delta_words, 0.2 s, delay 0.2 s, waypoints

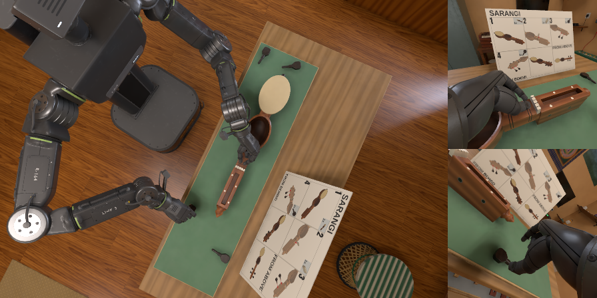R -144 1011 -126, 9 97 -21, 84 -19 -51, 32, tips 12 9 104, 13 70 105, 5 37 62, -8 34 56, -18 33 50. L 54 987 45, -28 76 -58, -90 0 43, 0, tips 13 -32 104, 14 -47 105, 5 -37 63, -8 -34 55, -18 -33 50. Base. Camera 1095, -1 100 9, 100 1 0

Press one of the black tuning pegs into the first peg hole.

R left 17 down 18 near 10 tipaway 1 cw 1 tipleft 12 close 1i500500500m500500499r500500500l500500500 L right 0 tipaway 0 open 1t500500500i500500500m500500500r500500500l500500500 B500500500
